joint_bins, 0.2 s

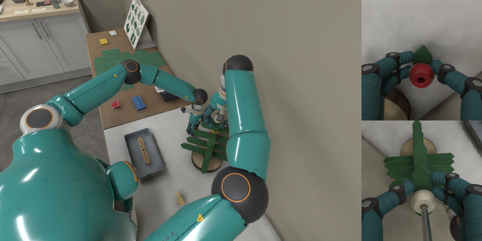R joints 117 29 -82 59 115 -95 -75, 512 8 1138, -2 5 -100, -64 77 5, 20, tips 0 -18 144, 12 19 146, -12 19 145. L joints 96 42 -103 68 -71 67 64, 556 176 870, -3 -2 -100, 90 43 -3, 20, tips 0 20 145, 12 -18 146, -12 -18 146. Torso joints 486. Base. Camera 181 -255 1646, 35 52 -78, 85 -53 2

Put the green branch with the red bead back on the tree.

128 128 128 127 128 128 128 11 128 128 128 128 128 128 128 128 128 131 130 129 130 129 131 128 12 128 130 129 128 126 128 128 127 128 128 128 128 128
